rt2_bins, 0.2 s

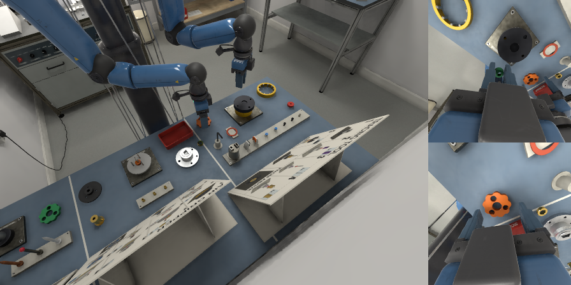R 337 132 38, 0 0 -100, 94 -34 0, 82. L 342 330 131, 0 0 -100, 50 -87 0, 21. Base. Camera 862 -121 680, -50 28 -82, 56 83 -5

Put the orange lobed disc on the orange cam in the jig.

0 128 131 117 128 128 128 33 128 128 128 128 128 128 255 128 128 128
